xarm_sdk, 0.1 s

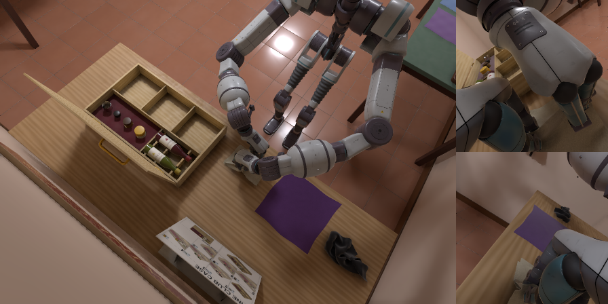R 724 21 896, 0 0 -100, 5 100 0, 0, tips 19 44 154, 30 61 154, 6 61 154. L 820 17 894, -1 0 -100, 6 100 0, 0, tips 22 -44 154, 29 -63 155, 6 -63 155. Base. Camera 1327 168 2197, -37 -18 -91, -59 81 8
right.set_servo_cartesian([724.0, 21.1, 896.2, 180.0, -0.1, 176.9])
right.set_gripper_position(0)
right.move_thumb(19.5, 43.9, 153.9)
right.move_index(30.0, 60.6, 154.2)
right.move_middle(5.8, 61.2, 154.5)
left.set_servo_cartesian([819.9, 16.8, 893.9, -180.0, -0.3, 176.6])
left.set_gripper_position(0)
left.move_thumb(21.8, -43.5, 154.4)
left.move_index(29.2, -63.1, 155.0)
left.move_middle(5.9, -63.4, 154.8)
base.move(0.0, 0.0, 0.0)

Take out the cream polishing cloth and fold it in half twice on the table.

right.set_servo_cartesian([723.0, 20.1, 900.2, 180.0, -0.2, 176.9])
right.move_thumb(22.4, 61.9, 148.5)
right.move_index(29.2, 52.4, 151.1)
right.move_middle(6.6, 56.6, 152.4)
left.set_servo_cartesian([820.9, 15.8, 900.9, -180.0, -0.2, 176.6])
left.move_thumb(23.0, -62.7, 148.7)
left.move_index(28.8, -51.0, 150.6)
left.move_middle(6.2, -57.9, 152.5)
